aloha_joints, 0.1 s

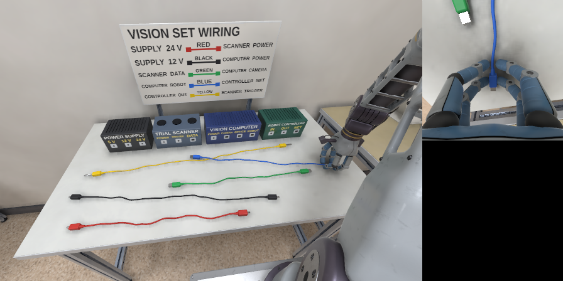R joints 41 37 111 0 31 -30, 670 -339 855, 0 0 -100, 98 -20 0, 10, tips 18 -12 147, 18 13 147, -18 15 147, -18 -14 147. Torso joints 416. Base. Head -7 43. Camera 291 180 1392, 73 -9 -68, -12 -99 0
[0.715, 0.654, 1.945, 0.000, 0.545, -0.518, 0.08, 0.018, -0.012, 0.147, 0.018, 0.013, 0.147, -0.018, 0.015, 0.147, -0.018, -0.014, 0.147, 0.416, 0.000, 0.000, 0.000, -0.122, 0.752]

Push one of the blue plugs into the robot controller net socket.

[0.716, 0.658, 1.945, 0.004, 0.542, -0.522, 0.01, 0.018, -0.007, 0.147, 0.018, 0.009, 0.147, -0.018, 0.016, 0.147, -0.018, -0.014, 0.147, 0.416, 0.000, 0.000, 0.000, -0.123, 0.751]
